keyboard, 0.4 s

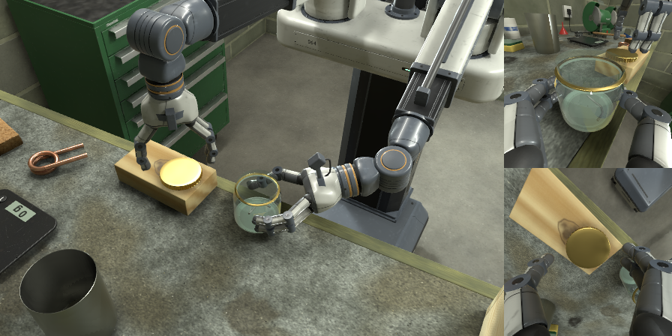R -144 556 606, 0 100 0, 98 0 22, 101, tips 0 -60 146, 12 58 147, -12 58 147. L 3 607 538, -97 21 -12, -13 0 99, 76, tips 0 48 145, 12 -46 146, -12 -45 146. Camera 645, -1 69 72, 100 1 0

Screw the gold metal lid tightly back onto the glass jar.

R> a1 f10 s1 x5 index 0 1 0 middle 0 0 -1 L> x15
